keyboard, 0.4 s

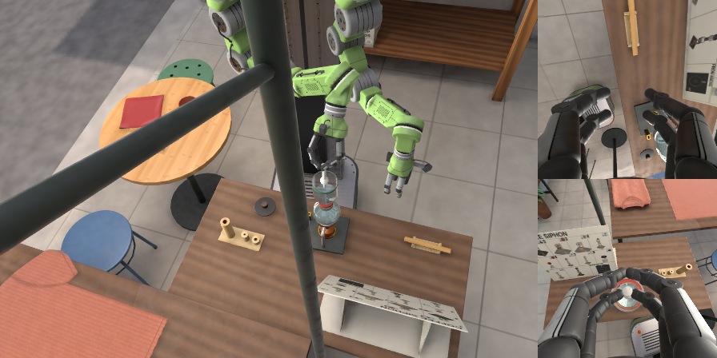R 16 1075 745, -27 77 -57, -90 0 43, 0, tips 18 -7 144, 18 5 143, -18 12 146, -18 -13 146. L 258 1298 792, -5 99 -15, -49 -15 -86, 47, tips 18 31 146, 18 -32 146, -18 -32 146, -18 32 147. Base. Camera 2273, -11 83 55, 99 13 0

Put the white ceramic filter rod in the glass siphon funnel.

R> f51 L> x1
